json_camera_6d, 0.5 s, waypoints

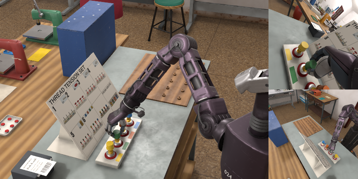R -74 183 1585, 2 83 56, -96 16 -21, 22, tips 11 22 104, 20 55 105, 5 56 104, -8 33 49, -18 33 45. Base. Camera 1127, -2 -82 -57
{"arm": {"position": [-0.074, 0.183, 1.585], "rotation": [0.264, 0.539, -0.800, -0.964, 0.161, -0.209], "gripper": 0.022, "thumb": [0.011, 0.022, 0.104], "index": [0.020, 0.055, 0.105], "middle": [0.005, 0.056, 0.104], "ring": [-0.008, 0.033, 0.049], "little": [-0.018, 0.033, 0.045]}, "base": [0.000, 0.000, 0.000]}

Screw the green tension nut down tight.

{"arm": {"position": [-0.074, 0.183, 1.585], "rotation": [-0.660, 0.435, -0.613, -0.751, -0.362, 0.552], "gripper": 0.007, "thumb": [0.016, 0.050, 0.093], "index": [0.018, 0.043, 0.101], "middle": [0.004, 0.044, 0.099], "ring": [-0.008, 0.034, 0.048], "little": [-0.018, 0.034, 0.043]}, "base": [0.000, 0.000, 0.000]}
